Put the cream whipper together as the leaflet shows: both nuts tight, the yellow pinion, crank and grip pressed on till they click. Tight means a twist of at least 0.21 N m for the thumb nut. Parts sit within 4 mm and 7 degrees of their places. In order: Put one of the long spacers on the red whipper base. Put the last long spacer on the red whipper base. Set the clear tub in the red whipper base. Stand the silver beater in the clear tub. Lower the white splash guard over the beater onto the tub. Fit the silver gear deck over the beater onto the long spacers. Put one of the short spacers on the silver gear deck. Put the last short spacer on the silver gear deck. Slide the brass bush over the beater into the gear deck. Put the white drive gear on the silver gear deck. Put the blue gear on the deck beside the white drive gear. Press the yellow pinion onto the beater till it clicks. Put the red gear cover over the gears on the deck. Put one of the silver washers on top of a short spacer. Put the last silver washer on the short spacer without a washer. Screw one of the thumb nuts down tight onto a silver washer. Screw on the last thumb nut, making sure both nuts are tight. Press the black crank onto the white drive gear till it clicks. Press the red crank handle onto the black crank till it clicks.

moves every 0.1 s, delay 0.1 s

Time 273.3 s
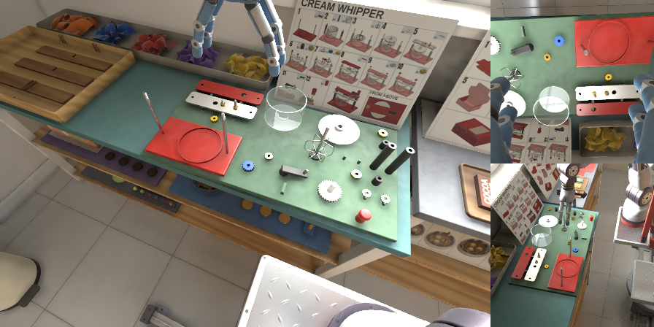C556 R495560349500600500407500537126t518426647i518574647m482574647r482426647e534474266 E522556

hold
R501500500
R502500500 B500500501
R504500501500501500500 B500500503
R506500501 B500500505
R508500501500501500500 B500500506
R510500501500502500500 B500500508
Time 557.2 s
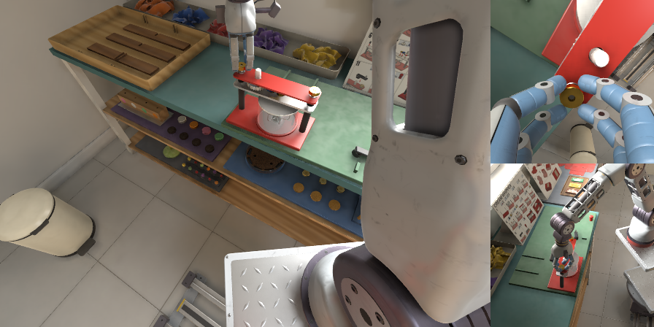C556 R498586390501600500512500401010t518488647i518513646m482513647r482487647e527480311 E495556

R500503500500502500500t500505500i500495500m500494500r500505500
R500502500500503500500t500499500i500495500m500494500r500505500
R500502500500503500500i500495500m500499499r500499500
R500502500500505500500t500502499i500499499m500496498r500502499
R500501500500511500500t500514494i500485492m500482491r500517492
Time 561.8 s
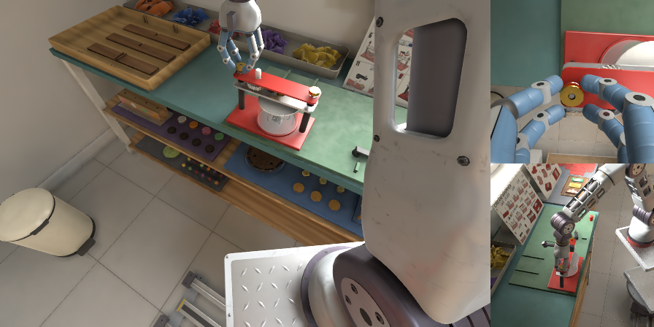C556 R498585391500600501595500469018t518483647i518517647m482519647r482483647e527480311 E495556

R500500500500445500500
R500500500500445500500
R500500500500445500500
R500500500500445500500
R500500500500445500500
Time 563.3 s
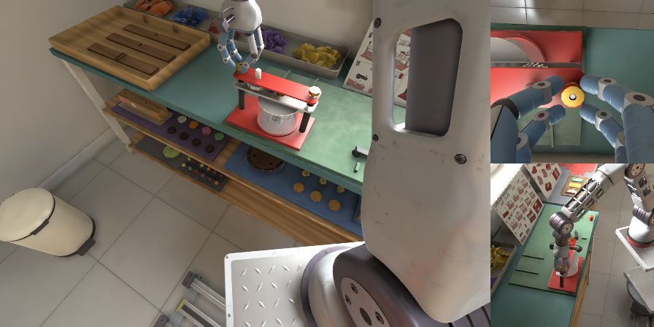C556 R498585391500600499406500534017t518484647i518517646m482516647r482484647e527480312 E495556

R499500500500445500500
R500500500500445500500
R500500500500445500500
R500500500500445500500
R500501500500445500500
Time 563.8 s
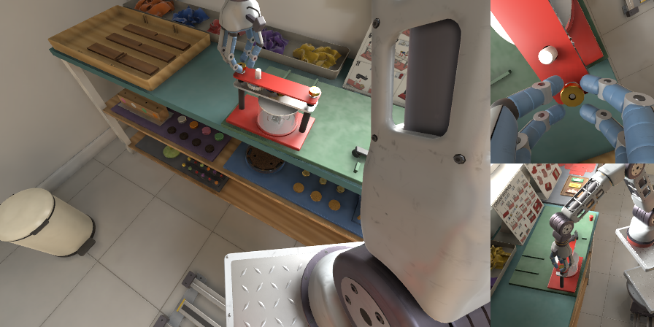C556 R498585391501600499423500437017t518484647i518516646m482516647r482484647e527480312 E495556

R500500500500445500500
R500500500500445500500
R500500500500449500500
R500500500500468500500
hold
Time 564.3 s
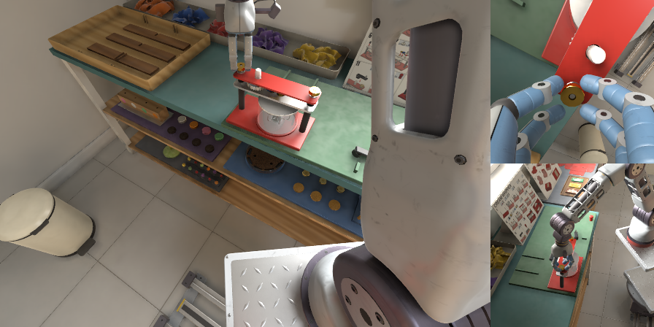C556 R498585391501600500509500400017t518484647i518516646m482516647r482484647e527480311 E495556

hold
R500500500500500500500
hold
Rt500502500i500499500m500498500r500502500
R501501500500501500500t500505500i500495500m500495500r500505500
R501502500t500505500m500495500r500505500
R501502500500501500500t500505500i500495500m500494500r500505500
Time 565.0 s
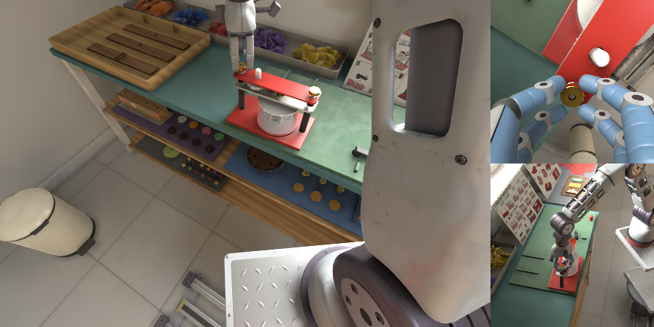C556 R498585391501600500512500401011t518487647i518514647m482513647r482487647e527480311 E495556

R500502500500501500500t500505500i500495500m500494500r500505500
R500503500500502500500t500505500i500495500m500494500r500503500
R500503500500503500500t500503500i500495500m500500499r500500499
R500503500500503500500t500500499i500498500
R500502500500505500500t500511495i500486493m500482492r500517493
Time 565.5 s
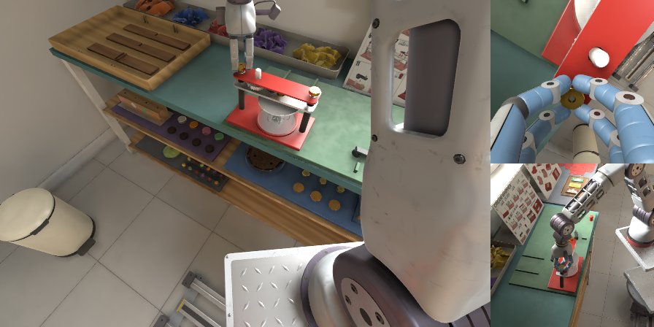C556 R498586391501600500509500400000t518492647i518508647m482510647r482490647e527480312 E495556

R500501500500511500500t500521488i500472482m500468482r500531483
R500501500500520500500t500524486i500468478m500464478r500535479
R501500500500536500500t500524484i500466476m500466476r500535476
R501500500500550500500t500525483i500465474m500468476r500534475
R501499500500556500500t499523485i500467476
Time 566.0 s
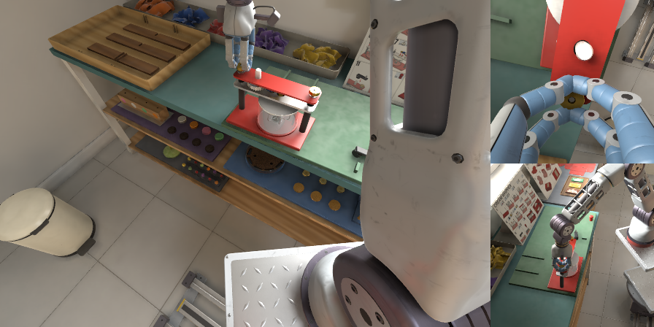C556 R498587391501600500466500406000t519497645i518504645m482501644r482495645e527481312 E495556

R501499500500557500500i500466476
R501500500500558500500
R501499500500558500500r500534475
R501499500500557500500
R501500500500557500500i500466475
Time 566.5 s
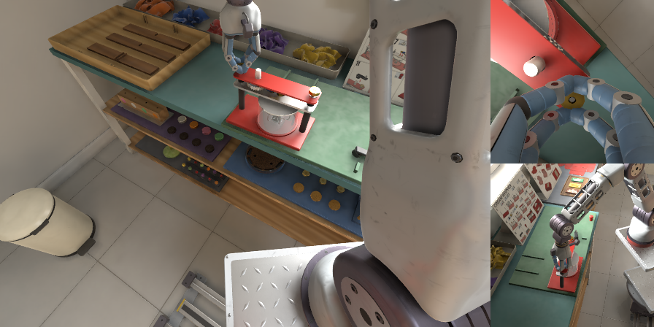C556 R498587391500600499401500485000t519498644i518505645m482501644r482496645e527481312 E495556

R501500500500558500500
R501499499500558500500
R501500499500558500500
R501500499500558500500
R501500499500557500500r500535475
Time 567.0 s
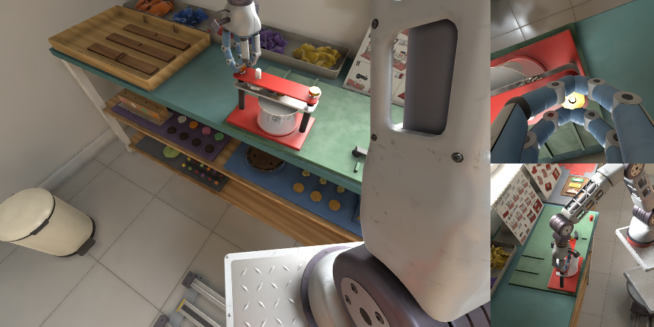C556 R498587391500600499440500580000t519499644i518505645m482501644r482495645e527481312 E495556

R501500499500557500500
R501500500500558500500
R500500500500558500500
R500500500500557500500
R501500499500557500500
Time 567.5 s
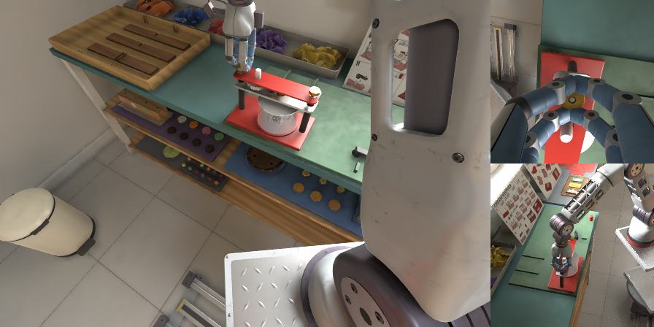C556 R498587391499600500542501591000t519499644i518505645m482501644r482495645e527481312 E495556

R501500499501558500500
R501500500501558500500
R500500500500557500500
R500500500500557500500
R500500500500557500500r500536474
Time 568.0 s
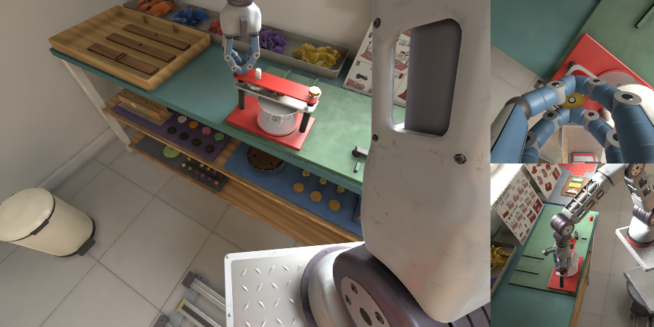C556 R498587391500600501600500506000t519499644i518505645m482501644r482495645e527480312 E495556

R500500500500557500500
R501500500500557500500i500465474
R501500500500554500500
R501500500500534500500
R501500500500512500500
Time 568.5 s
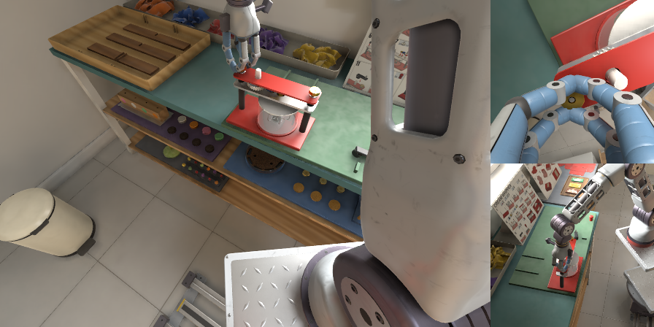C556 R498587391500600501558500419000t519499644i518505645m482501644r482495645e527480312 E495556

hold
hold
R501499500500498500500t499518488i500468478m500472480r500532477
Rt499505496i500483490m500487492r500517490
R501499500500497500500t499490502i500503499m500507501r500497499
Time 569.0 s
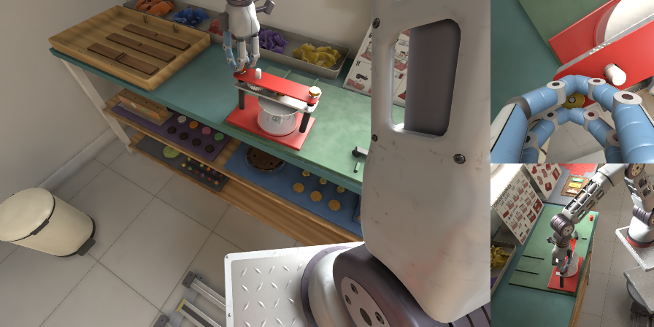C556 R498587391500600501555501417000t520499643i518506646m482501644r482495646e527480312 E495556

R501498500500493500500t499485503i500510501m500515503r500490501
R500495500500475500500t499485504i500513503m500516504r500489502
R500494500500456500500t499489502i500512502m500516503r500489502
R500496501500447500500t500497501i500505501m500508502r500495501
R500498501500445500500i500501500m500501500r500499500
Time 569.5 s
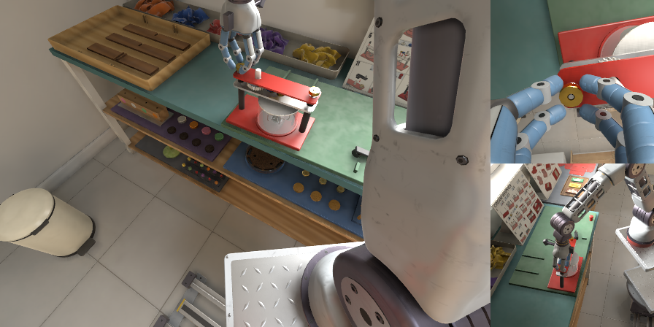C556 R498586391500600501587500450019t518482647i518517647m482517647r482483647e527480311 E495556

R500500500500445500500t500502500i500499500
R500500500500445500500
R500500500500445500500i500499500r500501500
R500500500500445500500m500499500
R500500500500445500500
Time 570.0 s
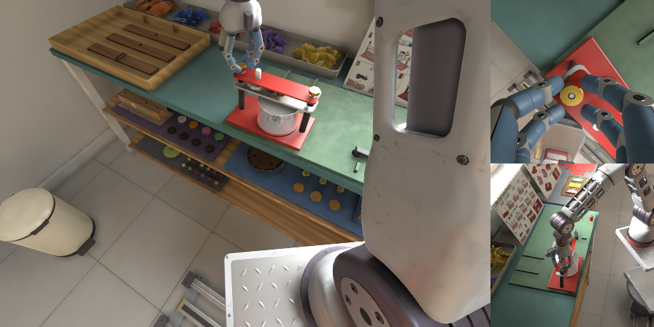C556 R498585391500600500587500549017t518484647i518517647m482517647r482484647e527480311 E495556

R500500500500445500500
R500500500500445500500
R500500500500445500500
R500500500500445500500
R500500500500445500500
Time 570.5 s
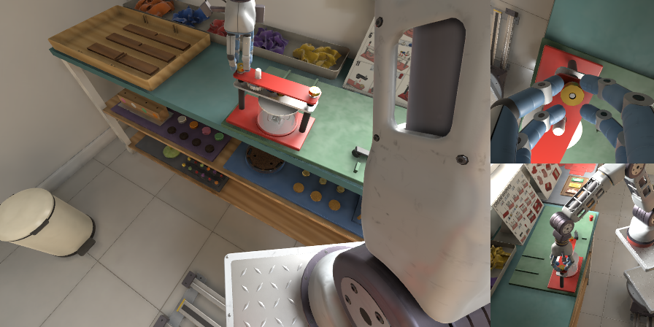C556 R498585391499600500502500600016t518484647i518516647m482516647r482484647e527480311 E495556

R500500500499445500500
R500500500499445500500
R500500500500446500500
R500500500500446500500
R500500500500445500500
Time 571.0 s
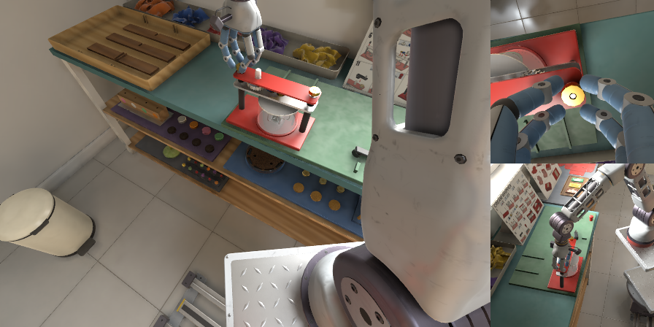C556 R498585391500600499415500553016t518484647i518516647m482516647r482484647e527480312 E495556

R500500500500445500500
R500500500500445500500
R500500500500445500500
R500500500500445500500
R500500500500445500500
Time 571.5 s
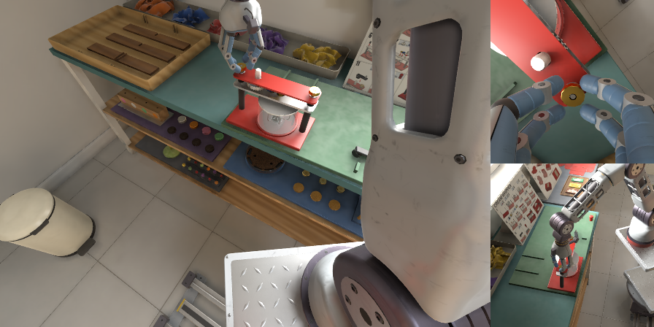C556 R498585391501600499411500454016t518484647i518516647m482516647r482484647e527480312 E495556

R500500500500445500500
R500500500500445500500
R500500500500445500500
R500500500500449500500
R500500500500468500500
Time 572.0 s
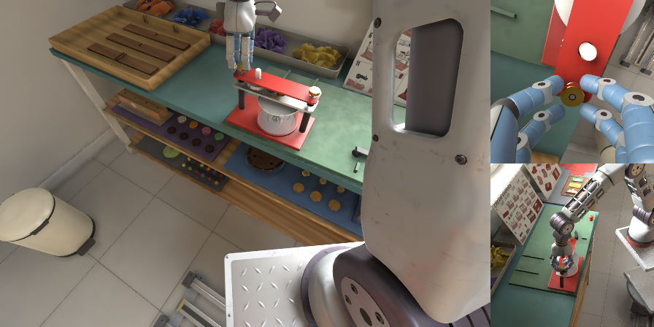C556 R498585391501600500494500400016t518484647i518516647m482516647r482484647e527480311 E495556

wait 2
R500500500500500500500
hold
Rt500503500i500498500m500498500r500502500
R500501500t500506500i500494500m500495500r500505500
R500502500500501500500m500495500r500505500
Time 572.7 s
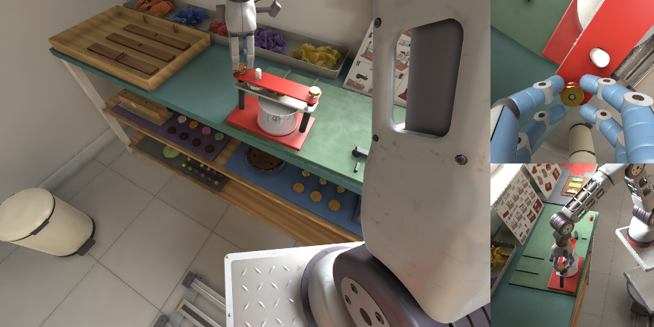C556 R498585391501600500513500401014t518486647i518515647m482515647r482485647e527480311 E495556

R500503500500502500500t500506500i500494500m500495500r500505500
R499503500t500506500i500494500m500494500r500505500
R500503500500502500500t500506500i500494500m500494500r500506500
R500503500500502500500t500505498i500493497m500493497r500507497
R500503500500503500500t500515491i500478488m500478488r500522488
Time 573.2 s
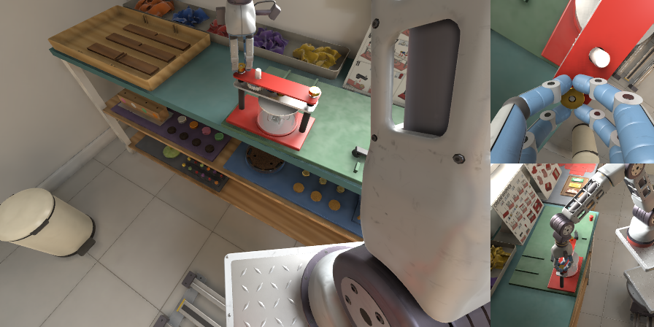C556 R498586391501600500509500400000t519493648i518508648m482509648r482491647e527480312 E495556

R500503500500505500500t500524484i500466476m500466477r500534477
R500502500500511500500t500527482i500462472m500462473r500538473
R500501500500520500500m500466475
R500500500500536500500m500466476r500536475
R500500500500550500500t499524485i500465475
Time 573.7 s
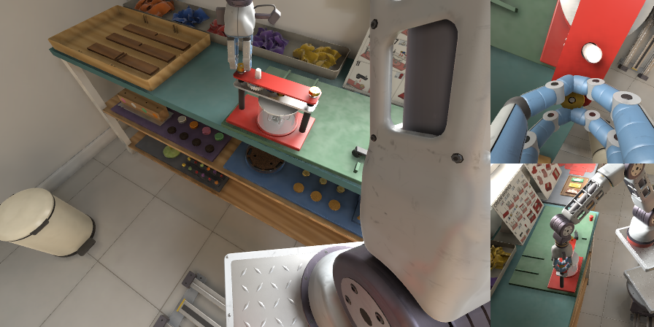C556 R498587391501600500485500401000t520498644i518504645m482502643r482496645e526481312 E495556

R500500500500556500500
R501501500500557500500i500464474
R501501500500557500500
R500500500500557500500
R500500499500557500500t499524484
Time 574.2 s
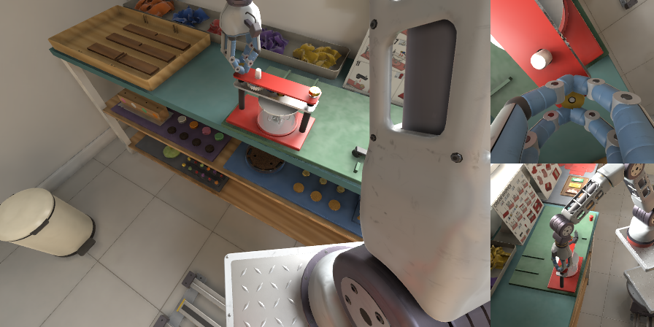C556 R498587391501600499407500464000t520498645i518505645m482502643r482496645e527481312 E495556

R501500499500557500500
R501501499500558500500
R500501499500558500500
R500501499500557500500
R500501499500557501500
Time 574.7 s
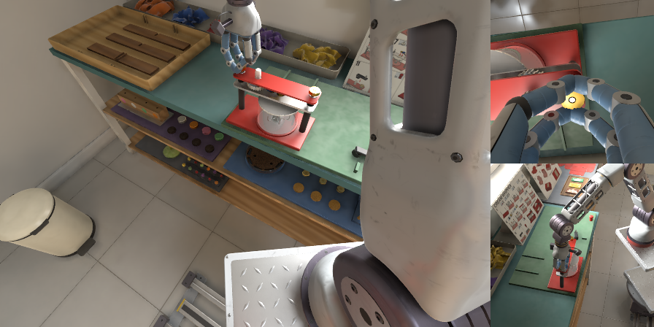C556 R498587391500600499424500565000t520499644i518505646m482502643r482496645e527481312 E495556

R500501499500557501500
R500501499500557500500i500463473
R500501500500557500500
R500501500500558500500
R500501500500558500500
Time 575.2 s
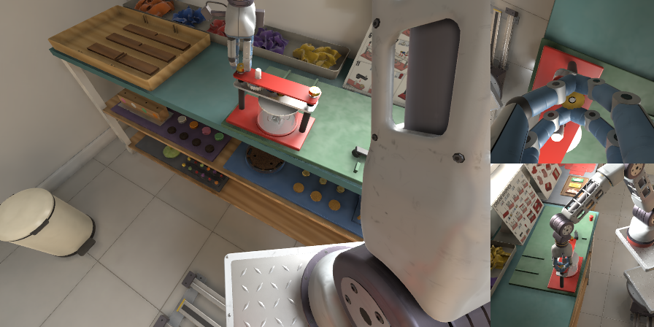C556 R498587391499600500521500598000t520499644i518506646m482502643r482495645e527480312 E495556

R500501500500557500500r500535474
R500501500500557500500i500462472
R500501500500557500500
R500501500500557500500
R500501500500557500500
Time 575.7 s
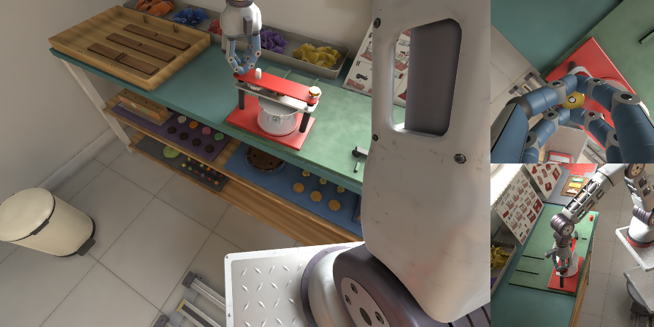C556 R498587391499600501596500527000t520500644i518506647m482501643r482495645e527480312 E495556

R500501500500558500500
R500501500500558500500
R500501500500557500500t498520487
R500501500500553500500
R500501500500533500500
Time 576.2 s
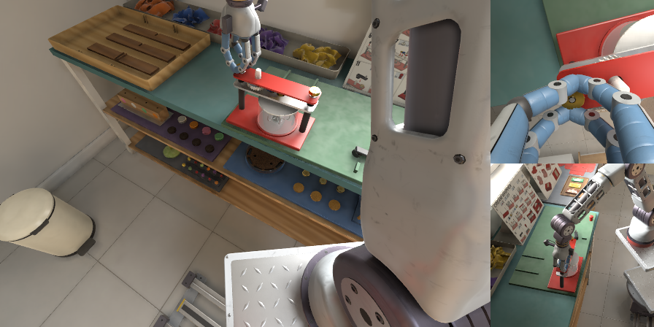C556 R498587391500600501570501429000t520501643i518507647m482501643r482495646e527480312 E495556

R500501500500512500500i500461470
Ri500460470
hold
Rt498519487i500460470m500470478
R501500500500499500500t499511493i500469479m500479486r500528482
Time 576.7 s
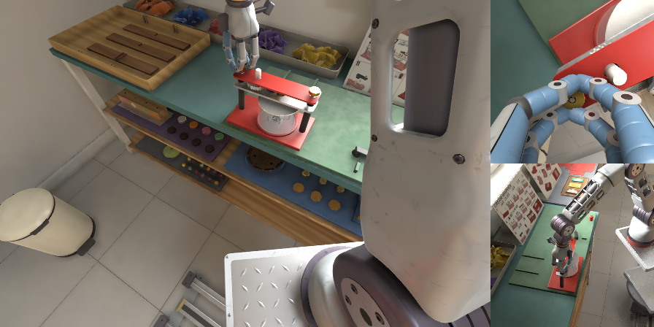C556 R498588391500600501555501416000t520502642i518508648m482501643r482495646e527480312 E495556

R501500500500498500500t499495500i500490492m500499498r500507495
R501499500500498500500t499484504i500505498m500513503r500492500
R500498501500494500500t499483505i500509500m500515504r500491501
R500496501500476500500t499485504i500512502m500515504r500489502
R500495500500456500500t499494501m500511502
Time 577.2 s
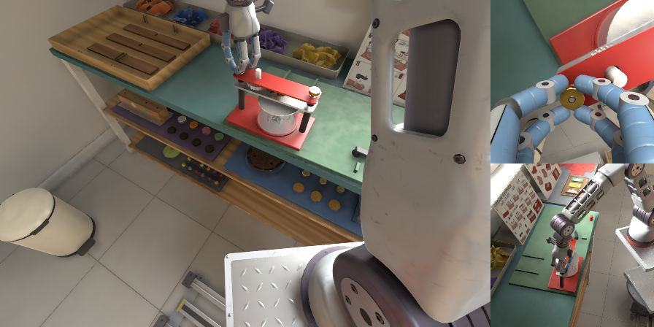C556 R498587391500600501563501422010t519486646i518512646m482512646r482488646e527480312 E495556

R500495500500447500500t499499500i500502500m500504501r500498500
R500498500500445500500m500500501
R500500500500445500500i500499500m500498500
R500500500500445500500
R500500500500445500500
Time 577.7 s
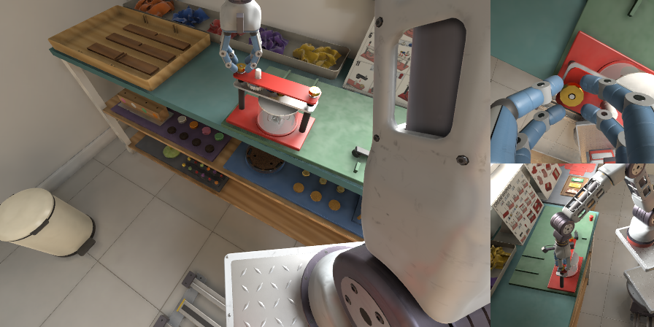C556 R498586391500600501599500510017t518484647i518516646m482517647r482484647e527480311 E495556

R500500500500445500500
R500500500500445500500
R500500500500445500500
R500500500500445500500
R500500500500445500500
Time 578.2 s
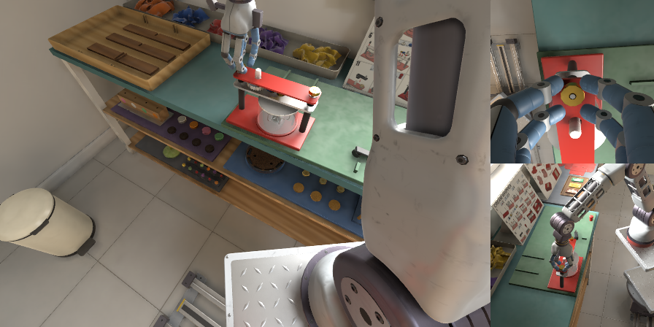C556 R498586391499600500542500591017t518484647i518516647m482516647r482484647e527480311 E495556

R500500500500445500500
R500500500500446500500
R500500500500446500500
R500500500500445500500
R500500500500445500500
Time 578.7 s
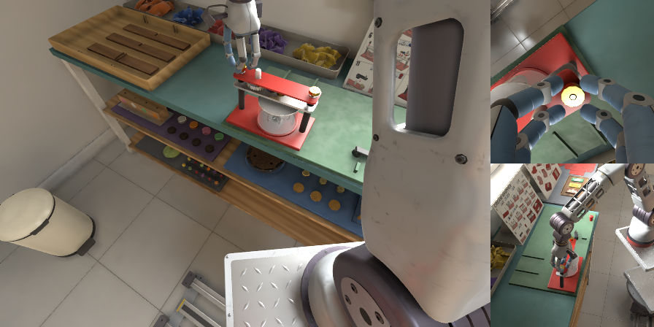C556 R498586391499600500444500583017t518484647i518516647m482516647r482484647e527480311 E495556

R500500500500445500500
R500500500500445500500
R500500500500445500500
R500500500500445499500
R500500500500445499500
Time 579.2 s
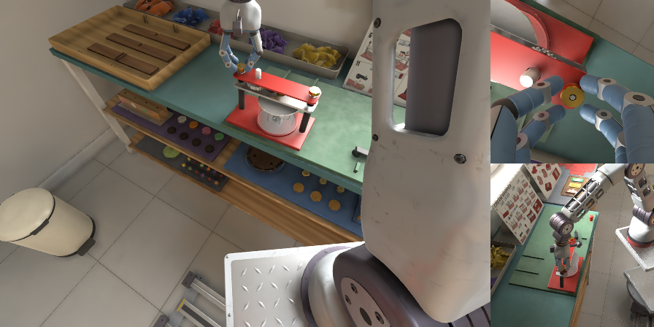C556 R498586390500600499400500494017t518484647i518516647m482516647r482484647e527480312 E495556

R499500500500445500500
R500500500500445500500
R500500500500445500500
R500500500500445500500
R500500500500445500500
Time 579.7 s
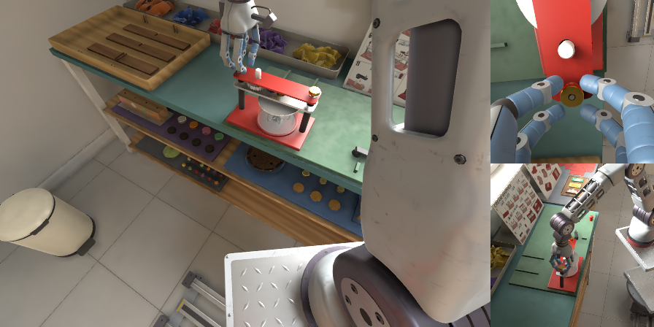C556 R498586391501600500455500411017t518484647i518516647m482516647r482484647e527480312 E495556

R500500500500449500500
R500500500500468500500
hold
hold
hold
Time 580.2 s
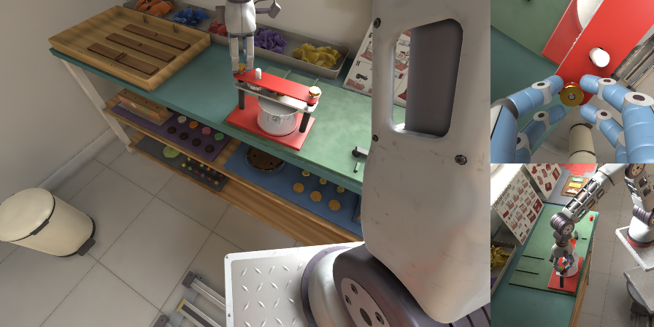C556 R498586390501600500512500401017t518484647i518516647m482516647r482484647e527480311 E495556

R500501501t500504500i500497500m500496500r500503500
R500502501500501500500t500505500i500495500m500494500r500505500
R500503501t500505500i500495500r500505500
R500503500500501500500t500505500i500495500m500494500r500505500
R500503500500502500500t500505500i500495500m500494500r500505500
R500503500500503500500t500505500i500495500m500499500r500505500
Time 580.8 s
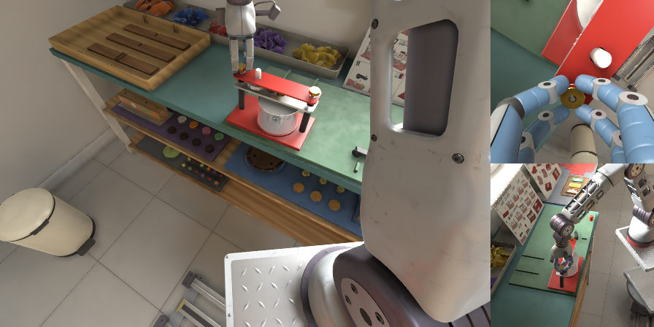C556 R498587391501600500511500401004t518490647i518511647m482510647r482490647e527480312 E495556

R500502500500503500500t500501500i500499500m500498499r500501500
R500502500500505500500t500510494i500485492m500483491r500515492
R500502500500512500500t500520488i500471482m500469481r500529482
R500501500500520500500t500527483i500463473m500461472r500537473
R500500500500535500500m500464475r500535475
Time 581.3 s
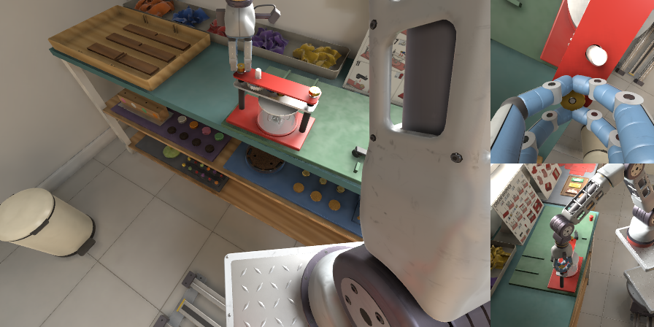C556 R498588391501600500496500400000t519496645i518506645m482505645r482494645e526481312 E495556

R501499500500549500500t499521486i500467476m500468477
R501499500500555500500
R501499500500557500500
R501499500500557500500
R501499500500557500500
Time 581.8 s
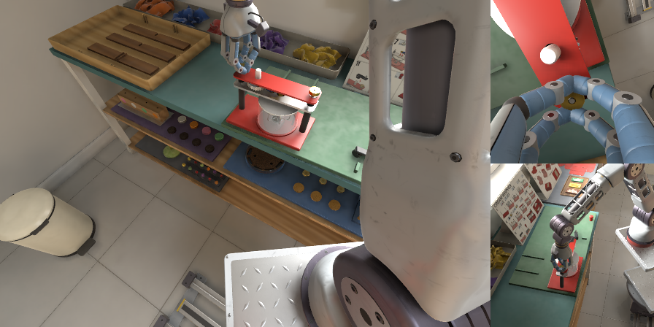C556 R498588391501600499417500445000t519498644i518504644m482501643r482496644e526481312 E495556

R501499500500557500500
R501499500500557500500
R500499500500557500500
R500499500500557500500
R500500500500557500500
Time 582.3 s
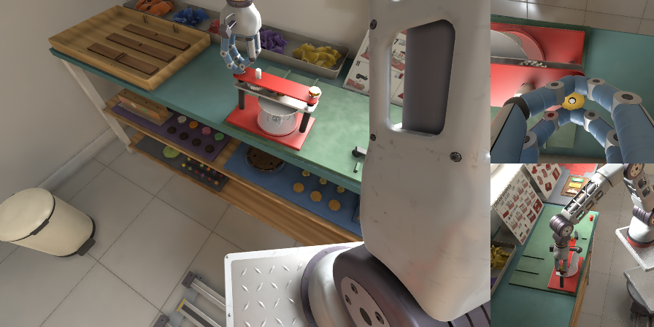C556 R498588391500600499411500546000t519499643i518505645m482501643r482496645e527481313 E495556

R500500500500557500500
R500500500500557500500t499520487
R500500500500557500500
R500499500500557500500
R500500500500557500500
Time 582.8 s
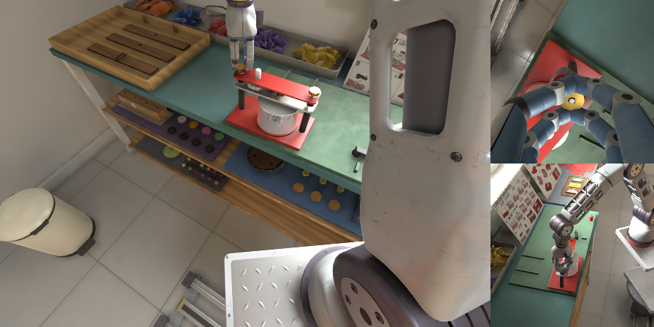C556 R498588391499600499498501600000t519499643i518505645m482501643r482495645e527481313 E495556

R500500500500557500500
R500500500501557500500
R500500500501557500500
R499500499500557500500
R499500499500557500500i500466475
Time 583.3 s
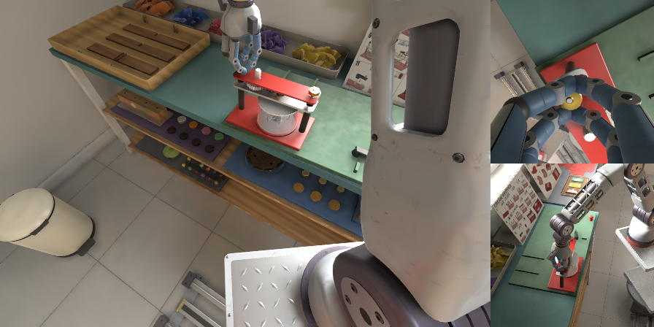C556 R499588391500600501587500550000t519499643i518505645m482503644r482495645e527480312 E495556

R498500500500557500500
R499500500500557501500t499517489i500468478m500470480r500529480
R498501501500553500500t499520487i500464473m500465474r500531477
R498500502500534500500t499519488i500465474r500530478
R499500502501513500500m500462473
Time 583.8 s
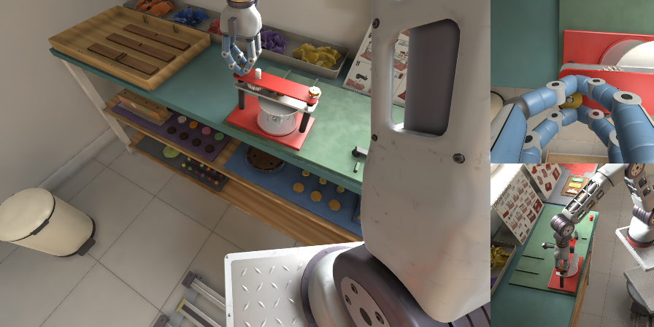C556 R498588390500600500589500455000t520500642i518506646m482508646r482501643e527480312 E495556

hold
R499500502500501500500i500464473m500460472
hold
Ri500463472
R500501502500501500500
R500501502500504500500
